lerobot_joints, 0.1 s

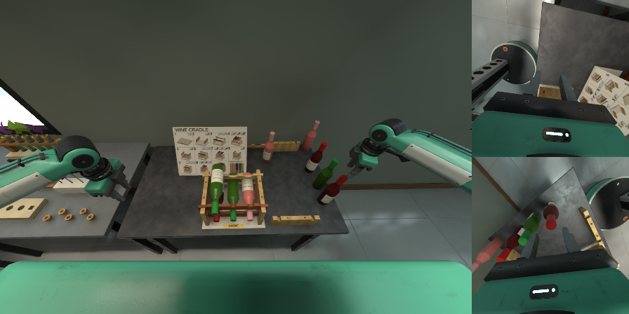R joints 50 74 -57 103 78 -87 -39, 517 -481 292, 0 0 -100, -91 41 -1, 49. L joints 26 81 -34 130 79 -89 -45, 400 398 321, 0 0 -100, 100 2 0, 38. Torso joints 799. Base. Head 0 49. Camera 132 0 827, 65 0 -76, 0 -100 0
{"right_j1.pos": 50.3, "right_j2.pos": 73.8, "right_j3.pos": -57.2, "right_j4.pos": 103.4, "right_j5.pos": 78.3, "right_j6.pos": -86.6, "right_j7.pos": -38.8, "right_grip.pos": 45, "left_j1.pos": 26.2, "left_j2.pos": 80.7, "left_j3.pos": -34.2, "left_j4.pos": 129.6, "left_j5.pos": 78.6, "left_j6.pos": -89.3, "left_j7.pos": -44.7, "left_grip.pos": 35, "t1.pos": 799.1, "forward.pos": 0.0, "left.pos": 0.0, "turn_left.pos": 0.0, "pan.pos": 0.0, "tilt.pos": 49.3}

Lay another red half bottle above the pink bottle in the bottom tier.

{"right_j1.pos": 48.2, "right_j2.pos": 73.2, "right_j3.pos": -58.1, "right_j4.pos": 102.5, "right_j5.pos": 76.9, "right_j6.pos": -83.9, "right_j7.pos": -38.9, "right_grip.pos": 45, "left_j1.pos": 26.2, "left_j2.pos": 80.7, "left_j3.pos": -34.2, "left_j4.pos": 129.6, "left_j5.pos": 78.6, "left_j6.pos": -89.3, "left_j7.pos": -44.7, "left_grip.pos": 35, "t1.pos": 799.1, "forward.pos": -0.1, "left.pos": -0.1, "turn_left.pos": 0.0, "pan.pos": 0.1, "tilt.pos": 49.4}
